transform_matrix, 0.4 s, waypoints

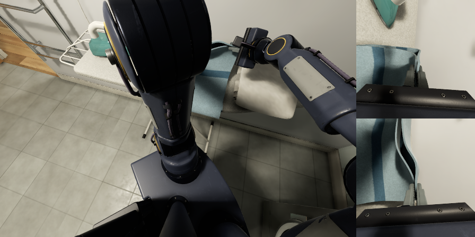R 408 393 1034, 15 84 -52, 42 42 80, 5. L 204 598 1029, 59 55 -60, 43 42 80, 5. Camera 1 58 1404, 20 39 -90, 89 -46 0
right matrix: -0.894 0.422 0.148 0.408 0.340 0.424 0.839 0.393 0.291 0.801 -0.523 1.034; gripper: 0.005
left matrix: -0.688 0.426 0.588 0.204 0.726 0.420 0.545 0.598 -0.015 0.802 -0.597 1.029; gripper: 0.005

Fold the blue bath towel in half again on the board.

right matrix: -0.914 0.361 0.185 0.372 0.319 0.358 0.877 0.356 0.250 0.861 -0.443 1.021; gripper: 0.000
left matrix: -0.686 0.359 0.632 0.167 0.727 0.356 0.587 0.559 -0.014 0.863 -0.506 1.020; gripper: 0.000
